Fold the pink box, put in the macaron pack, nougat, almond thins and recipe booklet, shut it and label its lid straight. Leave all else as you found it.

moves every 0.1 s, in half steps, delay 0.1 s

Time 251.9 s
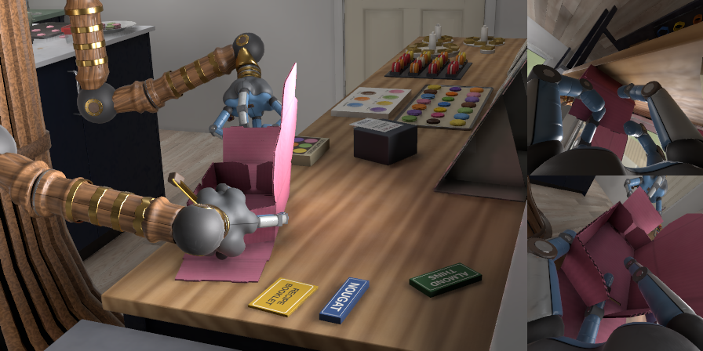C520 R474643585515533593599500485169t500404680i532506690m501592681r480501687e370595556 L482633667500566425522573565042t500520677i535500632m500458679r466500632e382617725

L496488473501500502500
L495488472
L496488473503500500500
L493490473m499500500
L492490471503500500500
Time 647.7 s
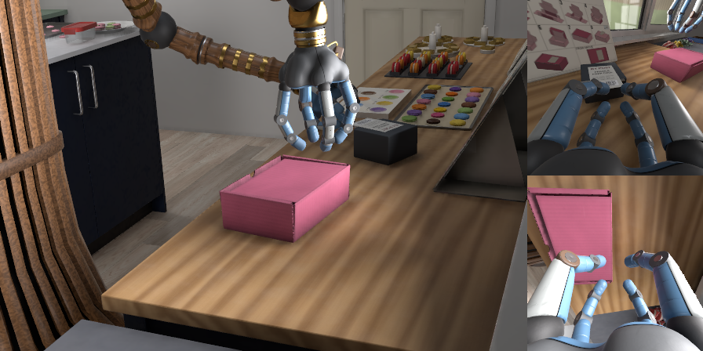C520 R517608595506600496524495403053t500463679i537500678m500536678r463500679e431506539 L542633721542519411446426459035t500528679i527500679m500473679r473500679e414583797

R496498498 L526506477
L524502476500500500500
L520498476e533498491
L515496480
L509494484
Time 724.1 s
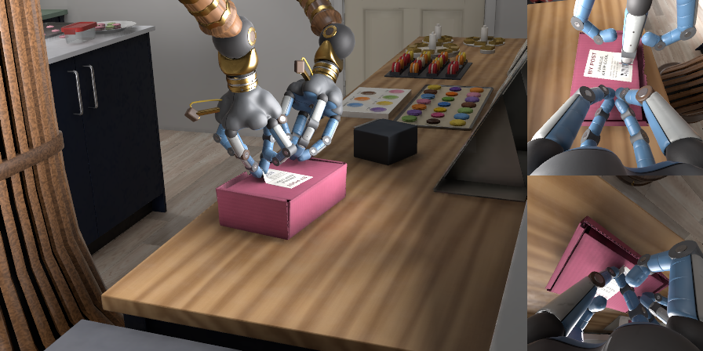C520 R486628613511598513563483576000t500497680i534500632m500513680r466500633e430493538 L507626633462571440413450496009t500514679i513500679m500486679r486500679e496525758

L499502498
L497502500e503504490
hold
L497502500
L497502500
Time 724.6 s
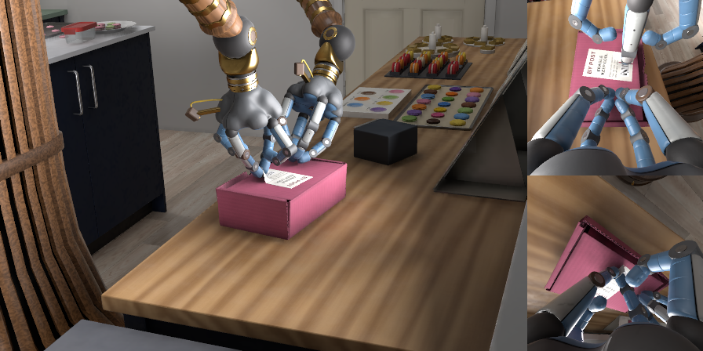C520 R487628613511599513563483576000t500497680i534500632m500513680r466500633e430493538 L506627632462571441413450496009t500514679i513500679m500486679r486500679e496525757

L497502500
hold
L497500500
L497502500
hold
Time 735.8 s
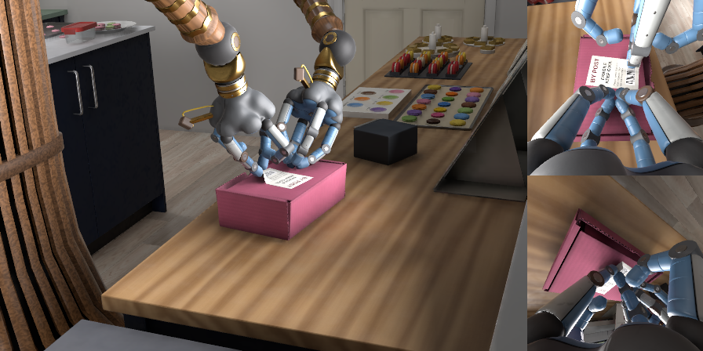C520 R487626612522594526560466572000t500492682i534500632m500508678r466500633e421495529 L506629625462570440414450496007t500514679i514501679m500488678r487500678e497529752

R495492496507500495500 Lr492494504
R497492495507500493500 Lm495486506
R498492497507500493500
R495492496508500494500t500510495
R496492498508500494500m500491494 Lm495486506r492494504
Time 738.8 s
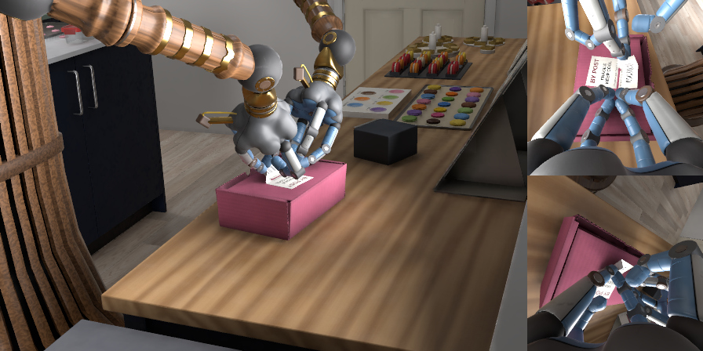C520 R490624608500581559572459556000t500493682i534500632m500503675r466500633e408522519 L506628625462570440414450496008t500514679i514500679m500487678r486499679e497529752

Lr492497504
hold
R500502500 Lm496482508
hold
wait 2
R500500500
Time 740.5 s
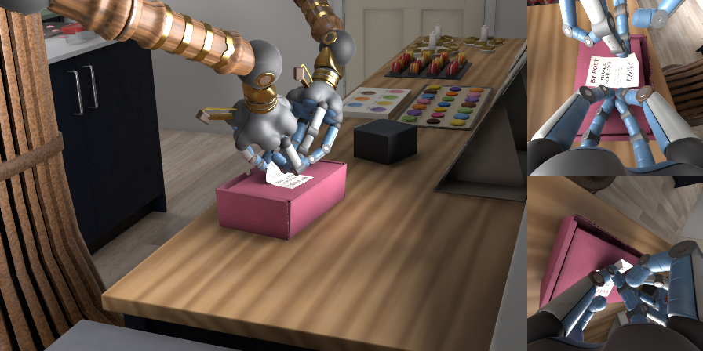C520 R490622608500581559572459556000t500493682i534500632m500503675r466500633e409520519 L506628625462570440414450496008t500514679i514500679m500487679r486500679e497529752

R500494500
R499494498
R497496500 Lm496480507
hold
hold
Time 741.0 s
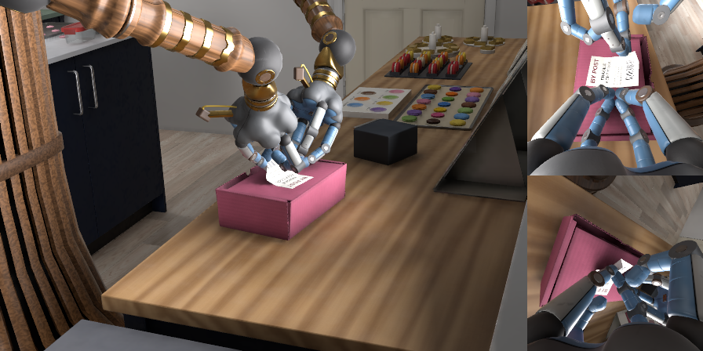C520 R490621608500581559572459556000t500493682i534500632m500503675r466500633e408519519 L506628625462570440414450496008t500514679i514500679m500487679r486500679e497529752

Lr491499504
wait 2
R499498498502500499500 Lm495480508
R499496496504502499500
R498494494509504499500
R498496494512506499500
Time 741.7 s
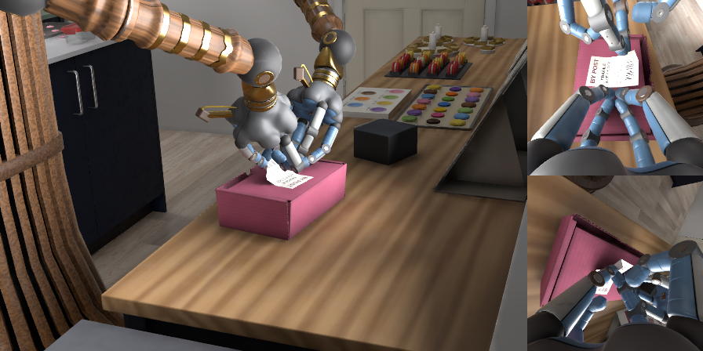C520 R490620607501579561572457555000t500493682i534500632m500503675r466500633e407520518 L506628625462570440414450496008t500514679i514500679m500487679r486499679e497529752

R497496492513508498500
R497496492513508498500 Lr491500503
R497498495513508498500 Lm495479508
R498496494513508498500e477532494
R498496494513508498500
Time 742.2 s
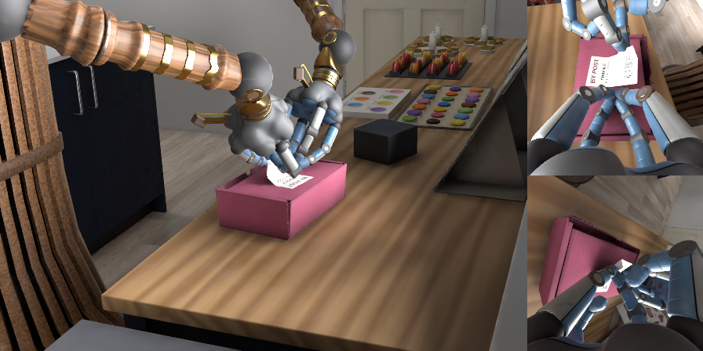C520 R490619606507571570575450543000t500493682i534500632m500503675r466500633e399528515 L506628625462570440414450496008t500514679i514500679m500487679r485500679e497529752

R498498494513508498500
R497500495513508498500
R498498494512508496500
R499498496509506496500 Lr493499504
R498498497508506497500
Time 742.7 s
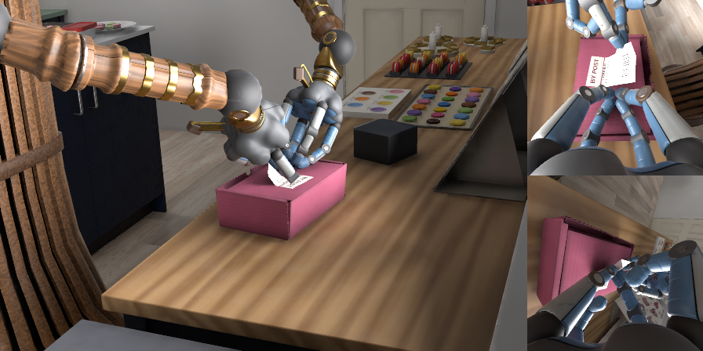C520 R490619604514562577576444532000t500493682i534500632m499503675r466500633e391537513 L506628625462570440414450496008t500514679i514500679m500487679r485500679e497529752

R498498497506506498500
R499496498 Lr493498503
R498494501
R497494502 Lr494498503
R498494501
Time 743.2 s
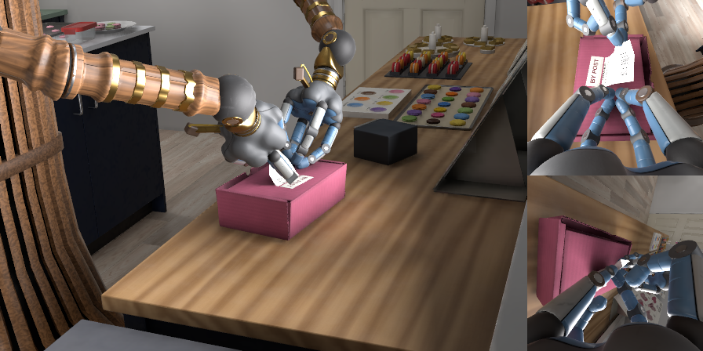C520 R490618604517560578577442527000t500493682i534500632m499504675r466500633e387540512 L506628625462570440414450496008t500514679i514500679m500487679r485500679e497529752

R500494500
R500494500e510494500
R497492500
hold
Lm495478508
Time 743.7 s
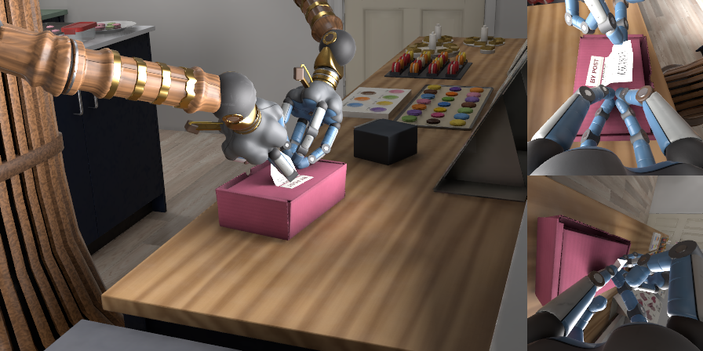C520 R491617604517560578577442527000t500494681i534500632m499504676r466500633e387538511 L506628625462570440414450496008t500514679i514500679m500487679r486500679e497529752

R499498498
hold
Lr495498502
R500500500
L498500501
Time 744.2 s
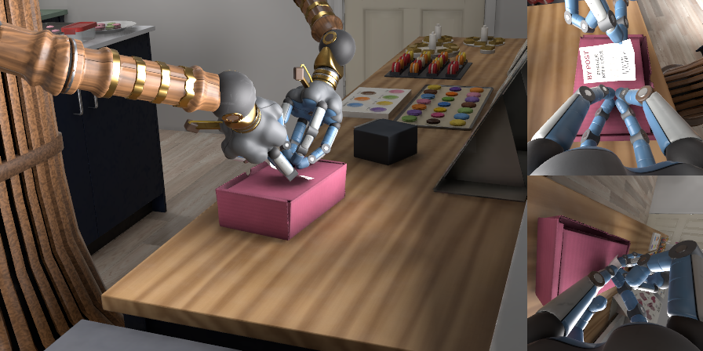C520 R490616604517560578577442527000t500494682i534500632m499504675r466500633e387538511 L506628625462570440414450496008t500514679i514500679m500486679r486500679e497529752

R498498501 Lm494479508
L500502500
Lr498499501
Lm496483506r499500500
Lr501500500
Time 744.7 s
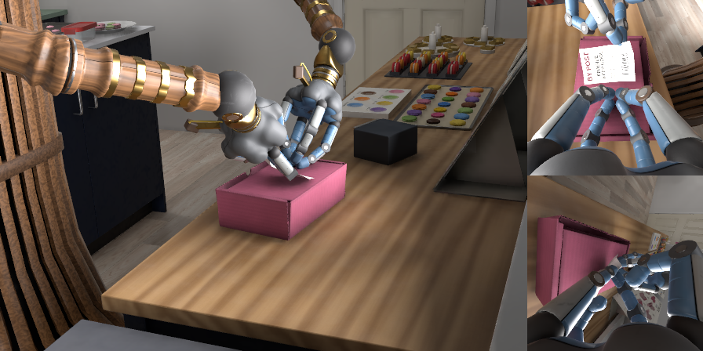C520 R490616604517560578577442527000t500494682i534500632m499504675r466500633e387538511 L505628625462570440414450496011t500514679i514500679m499483680r483498680e497528752

Lm497484506
Lr503501499
Lm497485506
hold
Lm498486505
Lm498487505r501501499
Rm501494495
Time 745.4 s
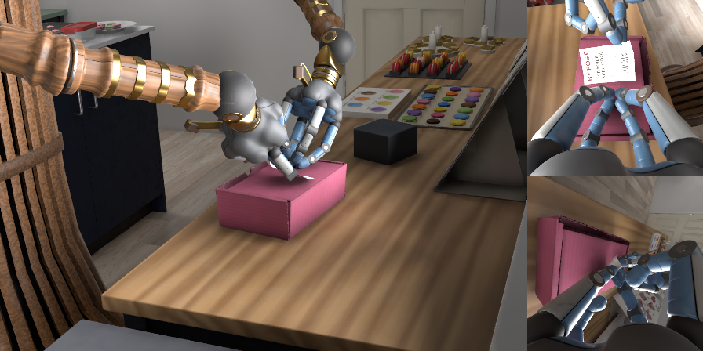C520 R490616604517560578577442527000t500494682i534500632m499504675r466500633e387538511 L505628625462570440414450496011t500514679i514500679m499484680r485499680e497528752

Lm498487505
Rm501493495 Lm498488505
Rm501492494
Rm501491494
Lm498489504
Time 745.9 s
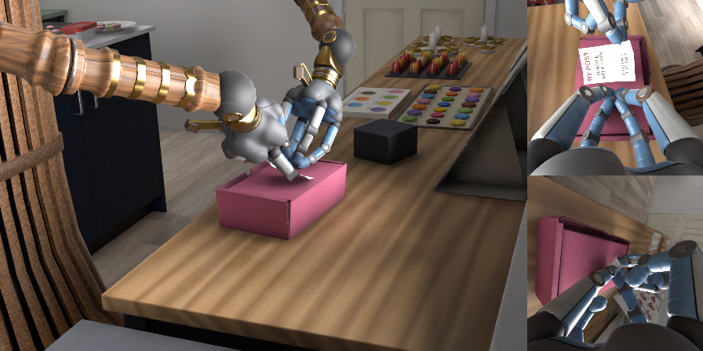C520 R490616604517560578577442527000t500494681i534500632m499504675r466500633e387538511 L505628625462570440414450496011t500514679i514500679m499484680r486500679e497528752

hold
Lm498490504
hold
Lm499490504
hold
Lm499491504
hold
hold
Lm499492504
hold
hold
hold
Lm499493503
hold
hold
hold
hold
Lm499493503
Lm499494503
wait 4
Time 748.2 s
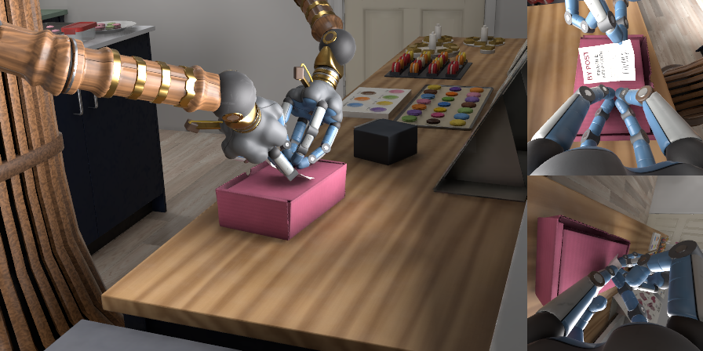C520 R491616604517560578577442527000t500494681i534500632m499504675r466500633e387538511 L506628625462570440414450496009t500514679i514500679m500486679r486500679e497528752

hold
Lm498494502
Lm498495502
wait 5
R496498501
hold
R494500502499500498500 Lm499496502
hold
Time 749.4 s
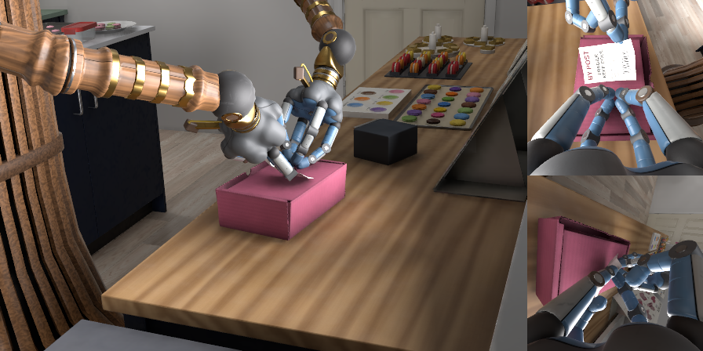C520 R490616604517560578577442527000t500494681i534500632m499504675r466500633e387538511 L506628625462570440414450496009t500514679i514500679m500486679r486500679e497528752

R495500503499502498500
R496500505499502496500
R496498505
R495498503499500498500
R494500502498502497500
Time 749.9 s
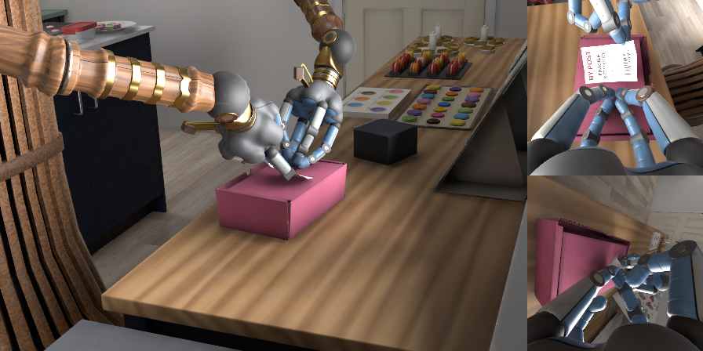C520 R489616605519560578575440527000t500494681i534500632m499504675r466500633e385538511 L506628625462570440414450496009t500514679i514500679m500486679r486500679e497528752

R494500502
R495500503499500498500
R495500503498500497500
R497500502 Lm498497502
R498500501
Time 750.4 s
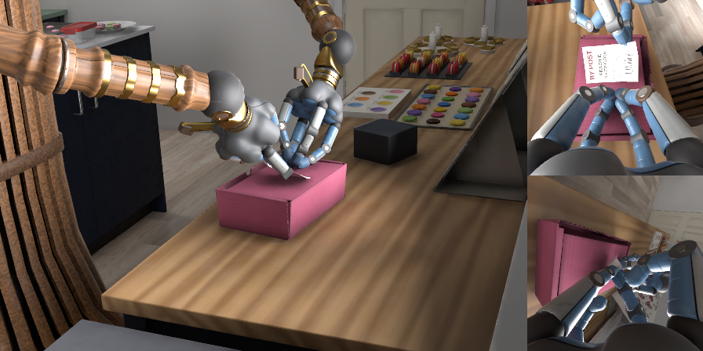C520 R489617605522561577574439528000t500494681i534500632m499504675r466500633e384538510 L506628625462570440414450496009t500514679i514500679m500486679r486500679e497528752

hold
R497500502
hold
hold
R500498500
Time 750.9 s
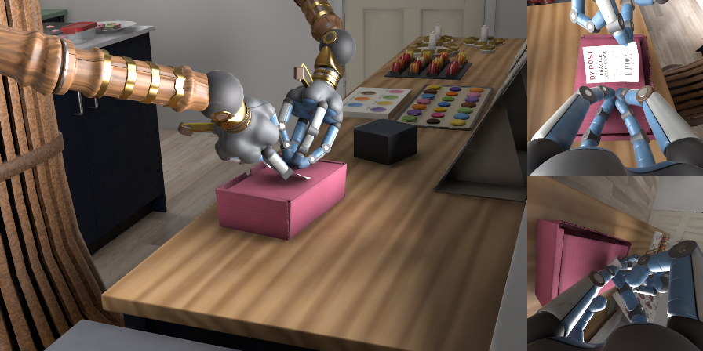C520 R488617605522561577574439528000t500494681i534500632m499504675r466500633e384538510 L506628625462570440414450496008t500514679i514500679m500486679r486500679e497528752

R500500500 Lm499496501
R498500501502500499500
R497502500
R497502500500498497500
hold
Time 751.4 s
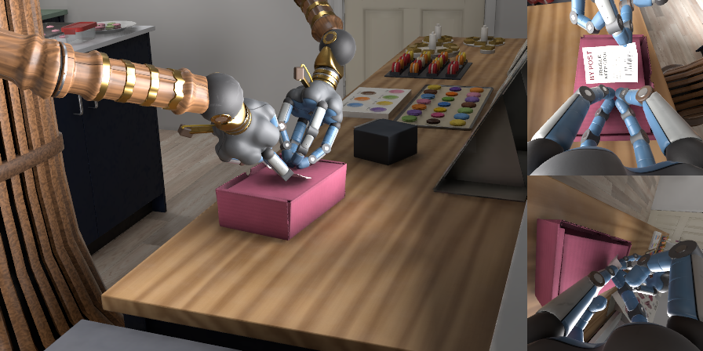C520 R489618605522560577574438527000t500494682i534500632m499504675r466500633e384539510 L506628625462570440414450496009t500514679i514500679m500486679r486500679e497528752

R497502502 L498500501
R497504502502498499500
Lm498497502
R497502500500498497500
hold
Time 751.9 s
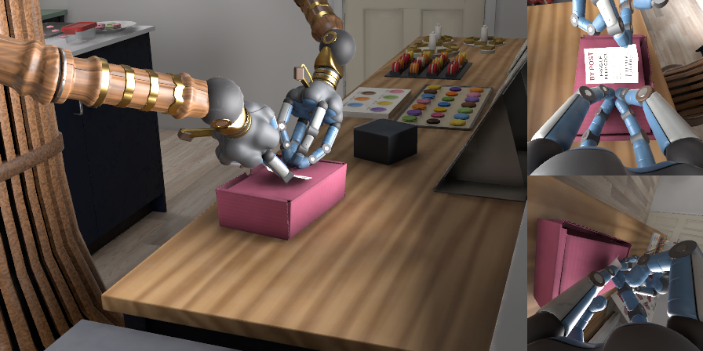C520 R488618605521559578572437528000t500494681i534500632m499504675r466500633e383541511 L506628625462570440414450496009t500514679i514500679m500486679r486500679e497529752

R498502501
R498502501
R496502501500498497500
R497502500
Re507502503
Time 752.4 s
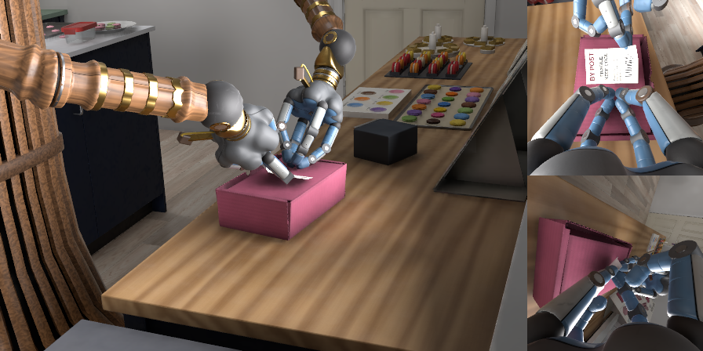C520 R488620605521558578571435529000t500494682i534500632m499504675r466500633e382543511 L506628625462570440414450496008t500514679i514500679m500486679r486500679e497529752

R498502501
R498502501500498497500
hold
R498498501500500500500
hold
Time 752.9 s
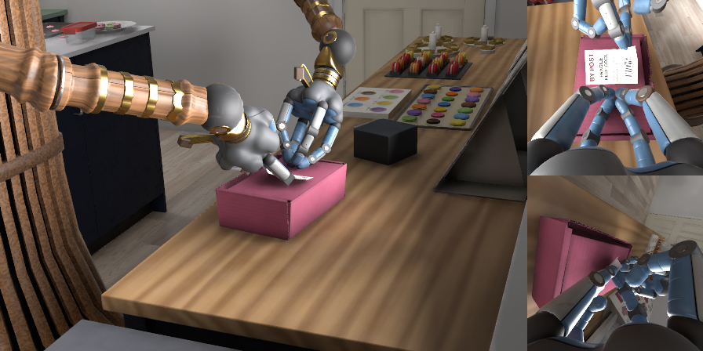C520 R488620605521558579570434529000t500494682i534500632m499504675r466500633e382544511 L506628625462570440414450496008t500514679i514500679m500486679r486500679e497529752

hold
hold
hold
R501498502 Lm498497501
hold
R501496504
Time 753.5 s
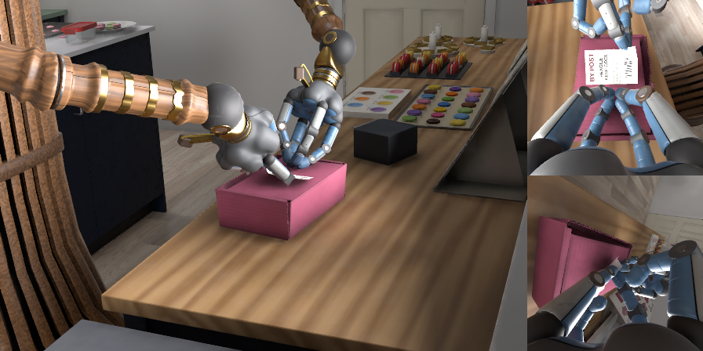C520 R488620605521558579570435529000t500494682i534500632m499504675r466500633e382543511 L506628625462570440414450496008t500514679i514500679m500486679r486500679e497529752

R501496504
R501496504
R502498506500502500500
R502498506
R502498506
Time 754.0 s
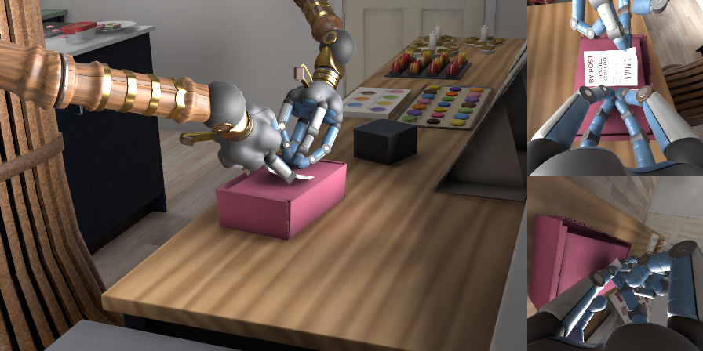C520 R489620606522558579570435529000t500494682i534500632m499504675r466500633e383543511 L506628625462570440414450496008t500514679i514500679m500486679r486500679e497529752

R503498508 Lm498497502
R503500508
R502500506
R500498507
R500498507
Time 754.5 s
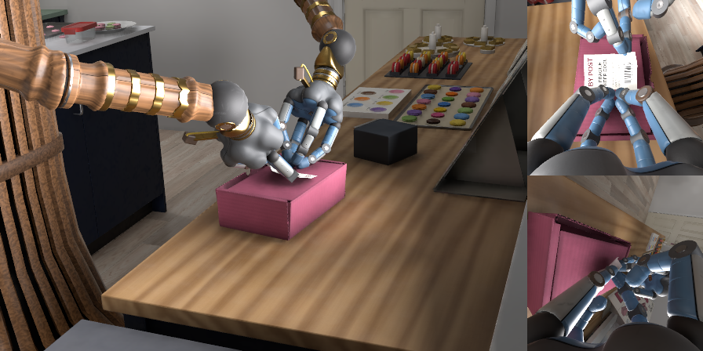C520 R490620608522558579570435529000t500494682i534500632m499504675r466500633e385544512 L506628625462570440414450496008t500514679i514500679m500486679r486500679e497529752

R499498506
R499500506
R499500506
R501498504
Re510496503
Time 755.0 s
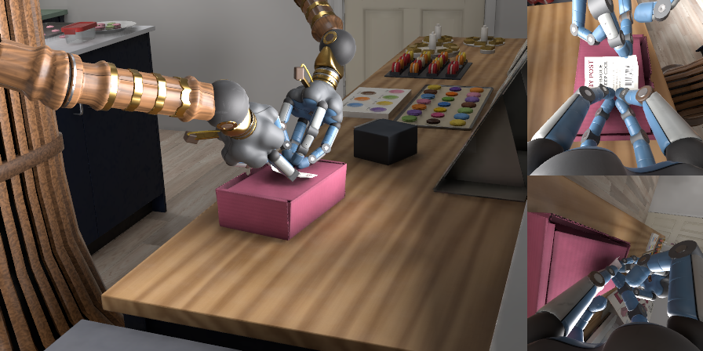C520 R491620609522558579570435529000t500494682i534500632m499504675r466500633e385544513 L506628625462570440414450496008t500514679i514500679m500486679r486500679e497529752

hold
Lm497497501
hold
hold
hold
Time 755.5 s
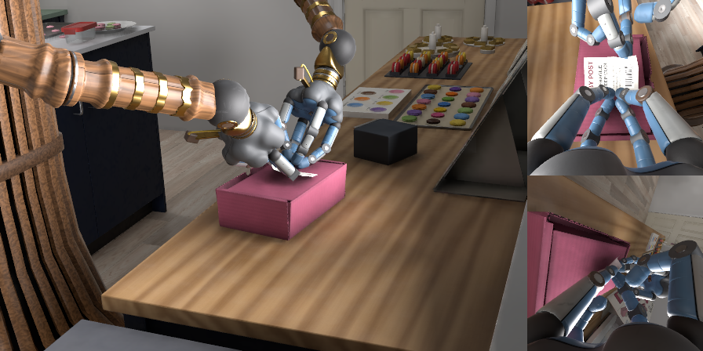C520 R491620609522558579570435529000t500494682i534500632m499504675r466500633e386543512 L506628625462570440414450496008t500514679i514500679m500486679r486500679e497529752

R498500501499500498500
R498502501499498496500
R496502501498496494500
R496502501497494492500
R496502501497494492500
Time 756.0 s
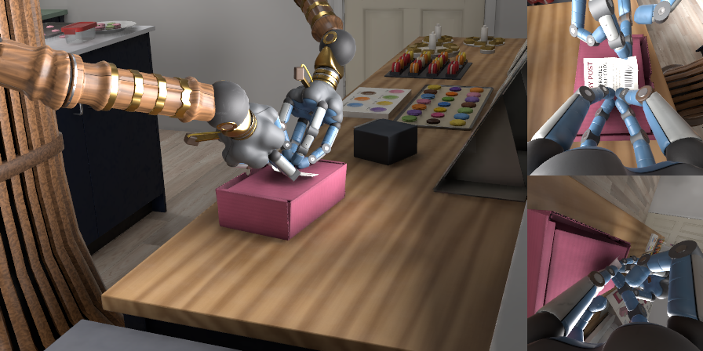C520 R491620609522558578568433530000t500494682i534500632m499504675r466500633e386544513 L506628625462570440414450496008t500514679i514500679m500486679r486500679e497529752

R496502501497494492500
R496502501496494491500
R496502501496494491500
R496502501497496492500
R496502501496496491500
